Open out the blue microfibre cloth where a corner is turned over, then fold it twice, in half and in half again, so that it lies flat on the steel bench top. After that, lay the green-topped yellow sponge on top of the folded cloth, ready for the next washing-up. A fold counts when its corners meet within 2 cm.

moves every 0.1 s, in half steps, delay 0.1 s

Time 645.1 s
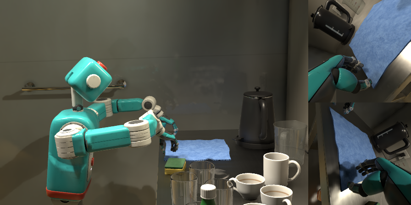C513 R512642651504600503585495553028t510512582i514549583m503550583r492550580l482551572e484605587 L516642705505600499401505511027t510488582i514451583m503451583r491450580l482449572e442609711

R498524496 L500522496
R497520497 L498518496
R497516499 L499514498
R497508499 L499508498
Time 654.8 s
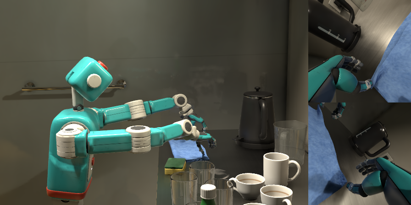C513 R548637644530593520577464552031t510510582i513551583m503551583r492552580l482552572e484610591 L546638702500600500401500510031t510490582i514449583m503449583r492449581l482447572e478608688

R444452477496506511500 L485462476501476497500
R420458467493510514500 L482478464503464497500e470498537
R409462461491512515500 L479486457502458495500
R406462460490514517500 L479488457500456496500
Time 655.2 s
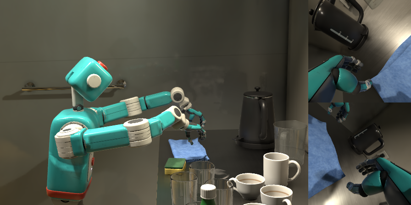C513 R535627639523596515583473549031t510510582i513551583m503551583r492552580l482553572e484602580 L544631696501600501401502489031t510489582i514449583m503449583r492449581l482447572e473606694

R405462463491514519500 L482488458500456496500
R405462463491512519500 L484488459500456496500
R406462460488512518500 L484486459500456496500
R406464460488514518500 L483486457500456496500
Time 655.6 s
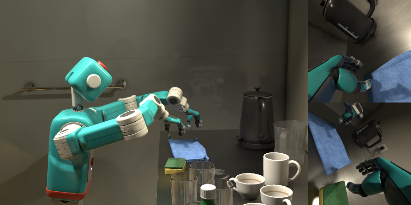C513 R515619631512599507590487542031t510510582i513551583m503551583r492552580l482553572e480593570 L541628688504600503410505458031t510490582i514449583m503449583r492449581l482447572e471604695

R413466455492514517500 L483492451501454497500
R423470444494514516500 L481498443501450497500
R436476428496514511500 L481506427503446497500
R451480412498514505500 L481514412505442498500
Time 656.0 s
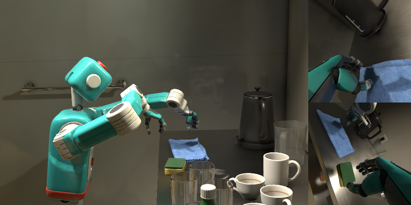C513 R498612620501600501595498532031t510510582i513551583m503551583r492552580l482553572e475586562 L538627677505600505430508429031t510489582i514449583m503449583r492449581l482447572e476603690

R459484402499516503500 L480520404507438497500e549498407
R460486400499516503500 L479522402505436498500
R461486401500516500500 L480522404505438498500e532492379
R463488407500514500500 L479524409506442499500
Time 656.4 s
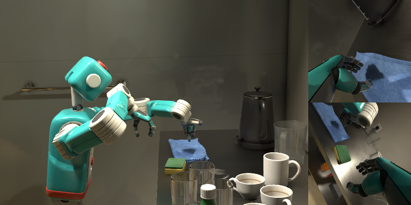C513 R489609599500600500598499521031t510510582i513551583m503551583r492552580l482553572e465586546 L534632656503599512470512405031t510490582i514449583m503449583r492449581l482447572e485603672

R469490424499512503500 L483514427505452498500
R483494462 L488506462503474497500
L494500492
L496500506
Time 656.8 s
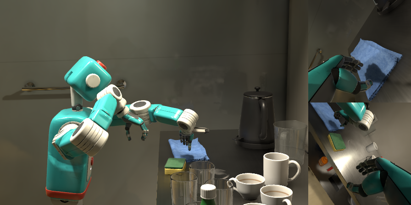C513 R484608586500600501599500514031t510510582i513551583m503551583r492552580l482553572e453591536 L531635643501599516497516401031t510490582i514449583m503449583r492449581l482447572e486602649

R497498503
hold
hold
hold
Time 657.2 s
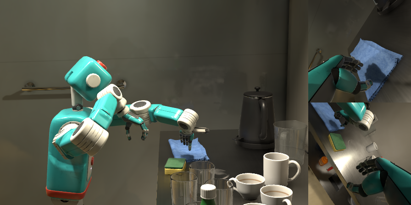C513 R484608586499600500599501514031t510510582i513551583m503551583r492552580l482553572e453591536 L532635644501599516497516401031t510490582i514449583m503449583r492449581l482447572e486602649

R501498506 L494500507
R501498508 L493500510
hold
hold
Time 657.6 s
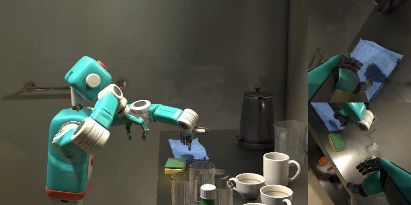C513 R485607587499600500599501514031t510510582i513551583m503551583r492552580l482553572e454590536 L531635645500599516497516401031t510490582i514449583m503449583r492449581l482447572e486602650

hold
L507506512503512486500
Re503502503 L523512523506526473500e502494540
L528514529508530468500
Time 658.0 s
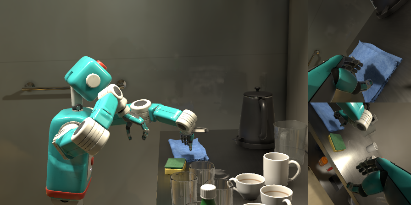C513 R485607587499600500599501514031t510510582i513551583m503551583r492552580l482553572e454590536 L534636646508598517492518402031t510490582i514449583m503449583r492449581l482447572e486602652

L530514528508530468500
L528516525509528470500
L524518520506524473500
L517524508504514483500
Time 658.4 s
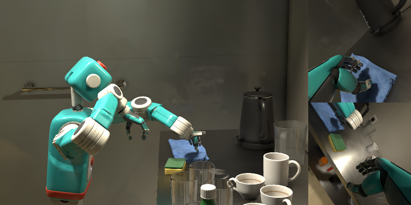C513 R485607587499600500599501514031t510510582i513551583m503551583r492552580l482553572e454591536 L541639651534592518476527407031t510490582i514449583m503449583r492449581l482447572e486601662

L510528498
L511520491
L513508485
L514500483
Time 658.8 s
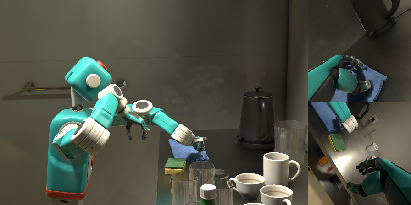C513 R485607587499600500599501514031t510510582i513551583m503551583r492552580l482553572e454591536 L545644650539590518474529408031t510489582i514449583m503449583r492449581l482447572e487605662

L515498485
L515500485
L511496486
L503474492
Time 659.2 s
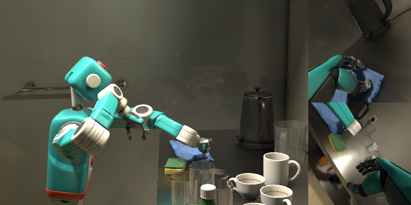C513 R485607587499600500599501514031t510510582i513551583m503551583r492552580l482553572e454591536 L549644646539590518474529408031t510489582i514449583m503449583r492449581l482447572e487608654

L491458500499498503500
L470468500497488512500
L452486499493476523500
L445496498491468528500
